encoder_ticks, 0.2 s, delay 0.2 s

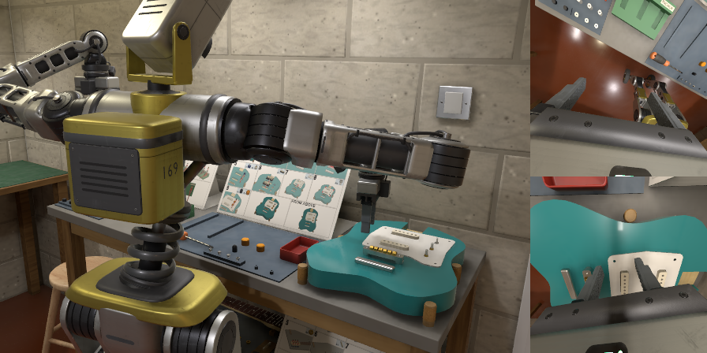R joints 61 72 -68 108 -100 88 -54, 397 -353 102, 0 0 -100, 100 -3 0, 55. L joints 128 84 -97 118 -70 115 -141, 305 370 322, 0 0 -100, 0 -100 0, 110. Torso joints 472. Base. Camera -687 -487 503, 90 34 -26, 36 -93 1
2746,2870,1276,3279,913,3044,1436,55,3506,3003,949,3393,1247,3360,438,110,472,0,0,2048

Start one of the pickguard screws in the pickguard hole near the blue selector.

2769,2795,1230,3433,885,3073,1522,44,3507,3003,949,3393,1248,3361,439,110,472,0,0,2048
